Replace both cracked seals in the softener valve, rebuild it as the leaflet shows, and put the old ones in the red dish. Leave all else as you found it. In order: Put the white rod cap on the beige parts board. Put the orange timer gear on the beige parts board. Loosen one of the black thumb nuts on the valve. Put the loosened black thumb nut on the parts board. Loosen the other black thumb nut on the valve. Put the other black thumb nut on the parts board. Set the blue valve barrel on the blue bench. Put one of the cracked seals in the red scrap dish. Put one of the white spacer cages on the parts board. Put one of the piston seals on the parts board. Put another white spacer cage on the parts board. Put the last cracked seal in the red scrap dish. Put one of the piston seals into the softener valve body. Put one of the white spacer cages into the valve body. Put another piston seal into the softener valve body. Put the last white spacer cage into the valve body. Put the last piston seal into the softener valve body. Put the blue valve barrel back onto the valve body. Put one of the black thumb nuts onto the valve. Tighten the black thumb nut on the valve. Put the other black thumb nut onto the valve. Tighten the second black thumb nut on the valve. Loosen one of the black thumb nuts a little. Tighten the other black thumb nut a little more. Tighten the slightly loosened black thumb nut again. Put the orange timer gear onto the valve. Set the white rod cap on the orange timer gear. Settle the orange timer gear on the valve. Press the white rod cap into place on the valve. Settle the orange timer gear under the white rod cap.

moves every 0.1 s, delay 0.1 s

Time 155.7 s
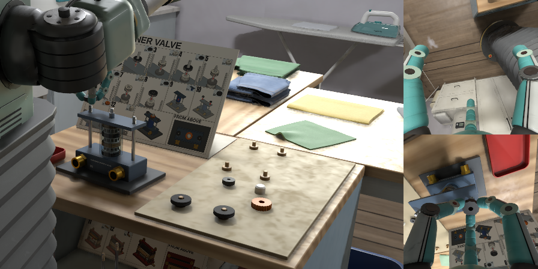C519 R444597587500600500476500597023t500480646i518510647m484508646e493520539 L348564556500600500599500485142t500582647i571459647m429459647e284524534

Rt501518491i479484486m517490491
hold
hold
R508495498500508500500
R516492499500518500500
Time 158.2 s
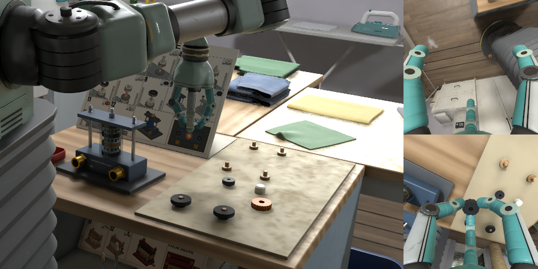C519 R504612578500600499579499438023t500480646i518510646m484509646e529533514 L348564556500600500599500485142t500582647i571459647m429459647e284524534

R515541494501528500500
R512541496501526500500
R507539497500521500500
R502534498500517500500
R499526499501512500500
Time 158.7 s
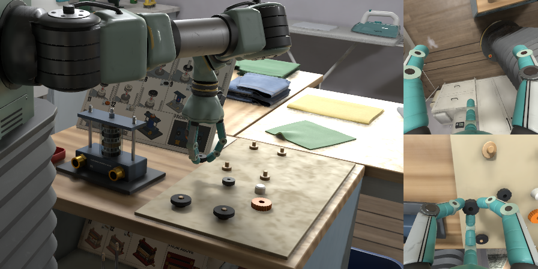C519 R509630576500600499550499414023t500480646i518510646m484509646e530545514 L349564556500600500599500485142t500582647i571459647m429459647e284524534

R499519499501508500500
R500510499501504500500
hold
hold
hold
R499499498500500500500t501518491i479484486m515490492
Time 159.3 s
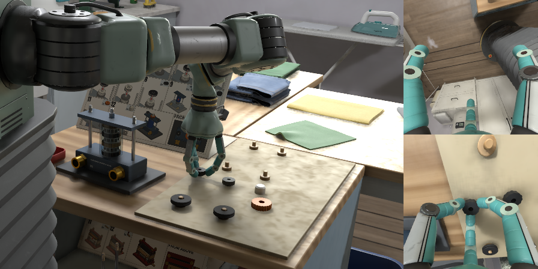C519 R509636576500600500544500410023t500480646i518510646m484509646e530548515 L348564556500600500599500485142t500582647i571459647m429459647e284524534

hold
R500500499
R501501499
R500501499
R500501499
R499501499
R500501499
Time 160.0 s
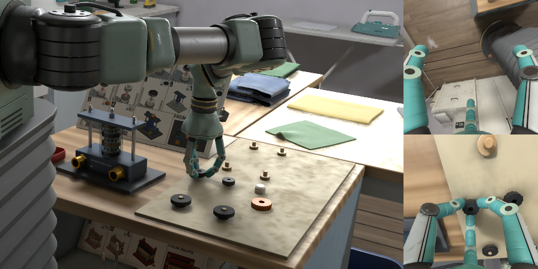C519 R509637576500600500544500410023t500480646i518510646m484509646e530549515 L348564556500600500599500485142t500582647i571459647m429459647e284524534

R500501499
R500502499
R499502499
R499502499
R500498499
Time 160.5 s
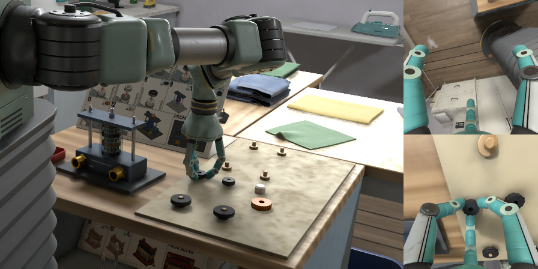C519 R509637576500600500544500410023t500480646i518510646m484509646e530549515 L348564556500600500599500485142t500582647i571459647m429459647e284524534

hold
hold
hold
hold
hold
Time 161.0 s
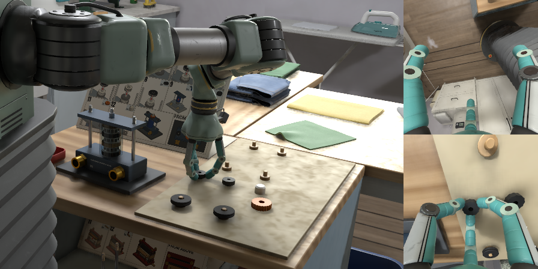C519 R509637576500600500544500410023t500480646i518510646m484509646e530549515 L348564556500600500599500485142t500582647i571459647m429459647e284524534

Rt501509496i489491494m508495496
R499499499t500501500i499500500m501500500
Rt500499500i501501500m499501500
Rt500498500i502501500m498501500
Rt500497500i503501500m497501500
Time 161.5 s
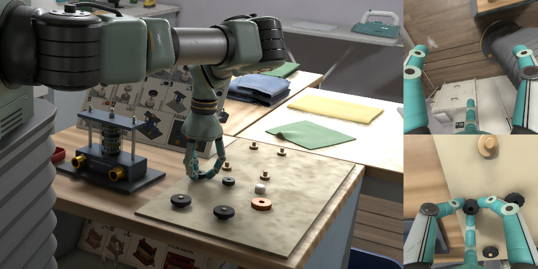C519 R509637576500600500544500410027t500478647i520511647m483510647e530549515 L348564556500600500599500485142t500582647i571459647m429459647e284524534

Rt500494500i505502500m493504500
Ri505503500
Ri505503500
hold
hold
